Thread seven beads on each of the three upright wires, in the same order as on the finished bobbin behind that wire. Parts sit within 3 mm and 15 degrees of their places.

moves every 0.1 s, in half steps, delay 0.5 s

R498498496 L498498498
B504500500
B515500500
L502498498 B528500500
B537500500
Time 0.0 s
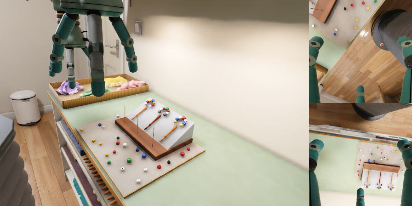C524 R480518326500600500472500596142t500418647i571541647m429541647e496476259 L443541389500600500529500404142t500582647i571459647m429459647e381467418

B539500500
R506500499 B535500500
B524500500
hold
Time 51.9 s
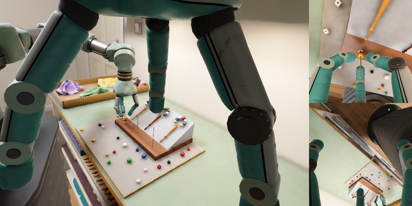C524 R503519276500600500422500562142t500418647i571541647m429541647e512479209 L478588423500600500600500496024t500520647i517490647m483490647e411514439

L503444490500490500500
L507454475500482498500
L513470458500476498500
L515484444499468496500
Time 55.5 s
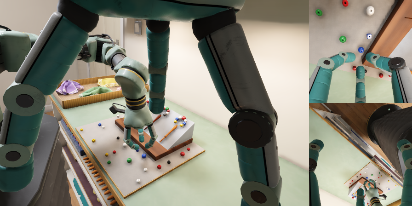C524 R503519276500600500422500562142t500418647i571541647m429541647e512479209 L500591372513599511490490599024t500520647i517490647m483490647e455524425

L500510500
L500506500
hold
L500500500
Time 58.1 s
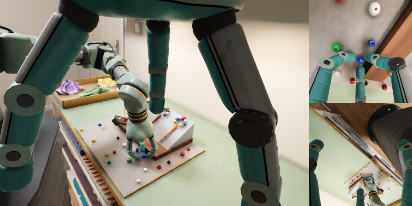C524 R503519276500600500422500562142t500418647i571541647m429541647e512479209 L501602374513599511490490599024t500520647i517490647m483490647e455530424

L500500500t500495500i496502500m504502500
Lt500494500m504503500
Lt500494500i495502500m504503500
Lt500497499i497502499m503502499
Lt500496498i496503498m505503498
Lt500496498i496503498m505503498
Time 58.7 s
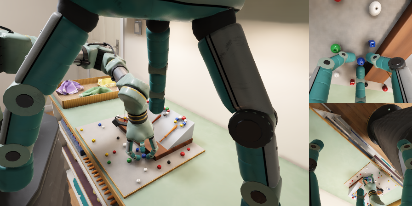C524 R503519276500600500422500562142t500418647i571541647m429541647e512479209 L501602374513599511490490599024t500520647i517490647m483490647e455531424

hold
hold
L496494499
L496488499
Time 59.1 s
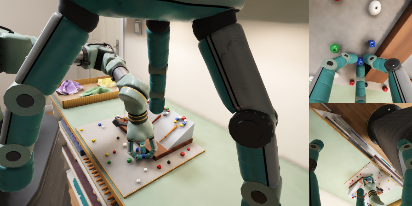C524 R503519276500600500422500562142t500418647i571541647m429541647e512479209 L501603374513599511490490599014t500514647i513493646m487492647e455531424

L494478497
L493468495
L493456493
L493446493
L491438493
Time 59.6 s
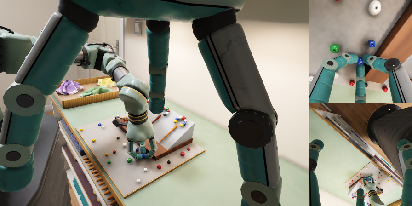C524 R503519276500600500422500562142t500418647i571541647m429541647e512479209 L501603374513598511490490599012t500514646i512493646m488493647e455531424

L490434497
L485434506500506500500
L480436517500514500500i496501499m504503498
L478444531500528500500
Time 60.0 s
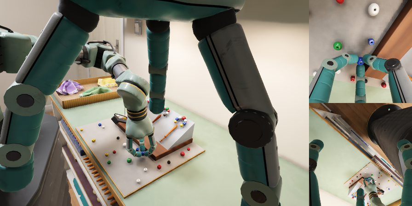C524 R503519276500600500422500562142t500418647i571541647m429541647e512479209 L500598373514598511490490599012t500514646i512493646m488493647e455527425

Re502504502 L475452541500538500500e442460532
L474460550500546500500
L475464554500550500500
L477466555500552500500
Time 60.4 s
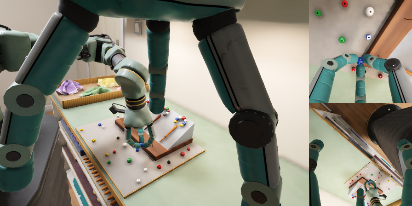C524 R503519276500600500422500562142t500418647i571541647m429541647e512479209 L499587373514598511491490599012t500514646i512493646m488493647e453521426

L479468557500552500500
L477470557500550500500
L477472557500550500500
L473476558500550500500
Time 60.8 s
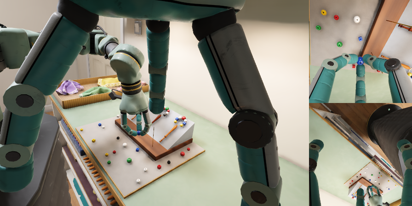C524 R503519276500600500422500562142t500418647i571541647m429541647e512480209 L496581379516598508508490599012t500514646i512493647m488493647e446516430

L471478560500552500500
L469482560500552500500
L469486560500552500500
L472494562502552500500
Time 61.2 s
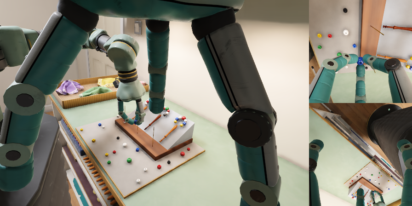C524 R503519276500600500422500562142t500418647i571541647m429541647e512480209 L493576388517598503536491593012t500514646i512493647m488493647e433513435

L472498564502552500500i496502498
L474500564502552500500
L476500564500552500500
L477498559500552500500
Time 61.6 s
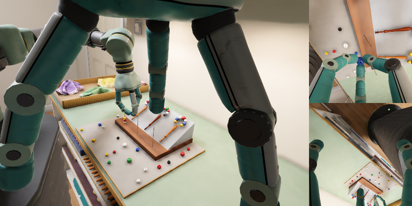C524 R503519276500600500422500562142t500418647i571541647m429541647e512480209 L488573397517598498561491579012t500513646i512493647m488493647e420512438

L479496555500552500500
L480494549500552500500
L481496543502552500500
L484500536502550500500
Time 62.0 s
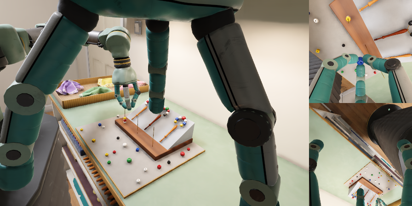C524 R503519276500600500422500562142t500418647i571541647m429541647e512480209 L484572408516598493581491558012t500513646i512493647m488493647e410513439

L487506528502550500500
L492510519500542500500
L495512509500532500500
L496508502500520500500
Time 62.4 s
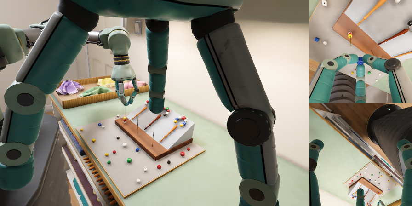C524 R503519276500600500422500562142t500418647i571541647m429541647e512480209 L480572418513598488595491529012t500513646i512493646m488493647e403514440

L498506498
L498502498
hold
L498500498
